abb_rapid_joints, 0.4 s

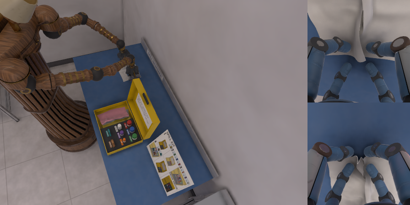R joints -30 72 -100 32 82 -66 -95, 678 336 840, 12 1 -99, -93 35 -11, 41, tips 0 -28 179, 28 0 178, 3 33 177, -28 0 178. L joints 85 68 -110 105 52 -74 99, 568 535 842, 14 12 -98, -33 -93 -16, 50, tips 0 34 177, 35 0 177, 0 -36 178, -36 0 177. Torso joints 433. Base. Camera 793 -830 2392, 6 50 -86, 99 7 11
T_ROB_R: MoveAbsJ [-29.5,72.1,-99.5,31.6,82.1,-66.1,-94.5], vmax, fine, tool0;
T_ROB_R: g_MoveTo 41.3;
T_ROB_R: Set_thumb [0.0,-27.8,178.5];
T_ROB_R: Set_index [28.1,0.2,178.3];
T_ROB_R: Set_middle [3.4,33.1,177.1];
T_ROB_R: Set_ring [-27.8,0.0,178.4];
T_ROB_L: MoveAbsJ [85.3,67.7,-110.2,105.2,52.0,-74.2,99.5], vmax, fine, tool0;
T_ROB_L: g_MoveTo 50.4;
T_ROB_L: Set_thumb [0.0,34.0,176.9];
T_ROB_L: Set_index [35.3,0.3,177.2];
T_ROB_L: Set_middle [0.2,-36.0,177.5];
T_ROB_L: Set_ring [-35.9,0.2,177.1];
Set_torso [433.1];
Set_base [0.0,0.0,0.0];

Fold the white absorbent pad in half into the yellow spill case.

T_ROB_R: MoveAbsJ [-31.1,71.7,-99.0,29.0,82.4,-66.4,-95.7], vmax, fine, tool0;
T_ROB_R: g_MoveTo 33.4;
T_ROB_R: Set_thumb [0.0,-22.9,177.8];
T_ROB_R: Set_index [21.8,0.2,176.9];
T_ROB_R: Set_middle [0.2,28.7,177.3];
T_ROB_R: Set_ring [-21.8,0.0,177.0];
T_ROB_L: MoveAbsJ [85.1,67.6,-110.3,105.3,52.1,-74.4,99.7], vmax, fine, tool0;
T_ROB_L: g_MoveTo 49.7;
T_ROB_L: Set_thumb [0.0,35.1,177.9];
T_ROB_L: Set_index [33.2,0.3,177.2];
T_ROB_L: Set_middle [0.2,-33.9,177.5];
T_ROB_L: Set_ring [-33.8,0.2,177.1];
Set_base [0.1,0.0,0.0];
